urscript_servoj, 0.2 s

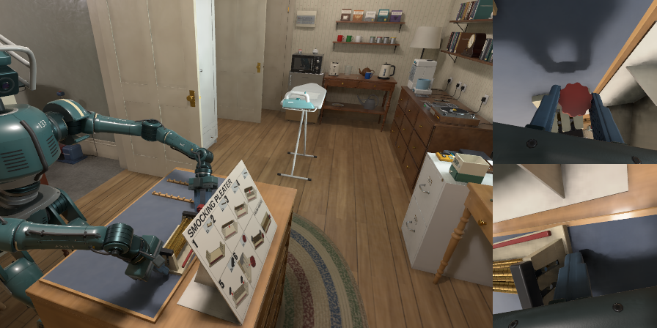R joints 81 19 -94 48 107 -56 -160, 657 -93 873, 22 43 -88, 9 -90 -42, 0. L joints 75 37 -83 54 -61 59 -94, 636 205 891, 23 -61 -76, 95 -4 31, 38. Torso joints 388. Base. Camera 1064 -587 1534, -27 85 -45, 95 32 2
servoj([1.4129, 0.3308, -1.6469, 0.8425, 1.8642, -0.9724, -2.7899]) # right
rq_move(255) # right
servoj([1.3089, 0.6495, -1.4541, 0.9495, -1.0708, 1.0374, -1.6482]) # left
rq_move(168) # left
set_torso([0.388])
set_base([0.000, 0.000, 0.0000])

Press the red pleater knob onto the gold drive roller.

servoj([1.2512, 0.6462, -1.3988, 0.9263, -0.9948, 1.0229, -1.6738]) # left
rq_move(191) # left
